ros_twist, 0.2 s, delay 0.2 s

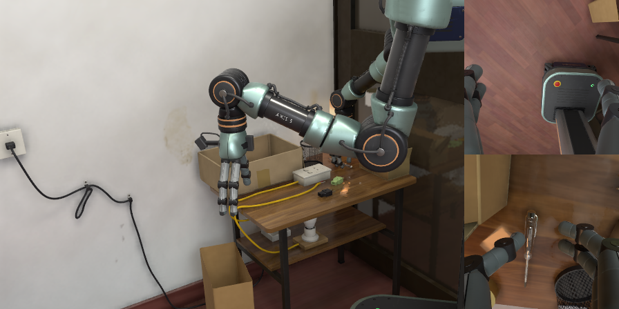R 290 -590 29, 0 0 -100, 52 86 0, 37, tips 0 -28 145, 12 27 146, -12 27 146. L 433 236 281, 0 0 -100, 0 -100 0, 126, tips 0 75 145, 12 -74 147, -12 -74 147. Camera 101 1259 781, 29 -89 -36, -96 -28 -8

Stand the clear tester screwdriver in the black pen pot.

right_twist: {linear: {x: -0.006, y: 0.000, z: -0.041}, angular: {x: 0.00, y: 0.00, z: 0.00}}
right_gripper: {position: 0.029}
right_thumb: {thumb_x: 0.000, thumb_y: 0.005, thumb_z: 0.001}
right_index: {index_x: 0.000, index_y: -0.007, index_z: 0.002}
right_middle: {middle_x: 0.000, middle_y: -0.007, middle_z: 0.002}
left_twist: {linear: {x: 0.000, y: 0.000, z: 0.000}, angular: {x: 0.00, y: 0.00, z: 0.00}}
left_gripper: {position: 0.126}
left_thumb: {thumb_x: 0.000, thumb_y: 0.000, thumb_z: 0.000}
left_index: {index_x: 0.000, index_y: 0.000, index_z: 0.000}
left_middle: {middle_x: 0.000, middle_y: 0.000, middle_z: 0.000}
